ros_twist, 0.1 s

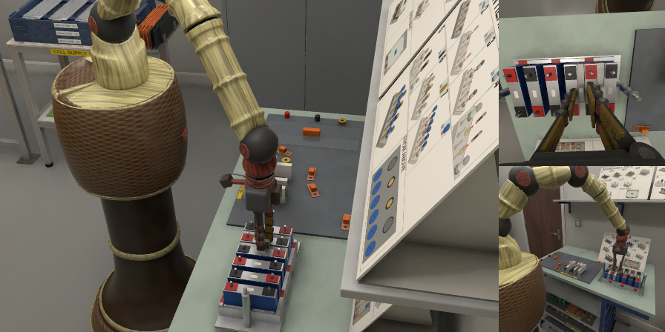R 517 -474 113, -1 0 -100, 6 100 0, 22. Base. Camera 707 -1544 1136, -16 79 -59, 99 16 -4

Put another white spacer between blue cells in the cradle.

twist: {linear: {x: -0.002, y: -0.002, z: 0.037}, angular: {x: 0.00, y: 0.00, z: 0.00}}
gripper: {position: 0.022}
cmd_vel: {linear: {x: 0.000, y: 0.000}, angular: {z: 0.00}}
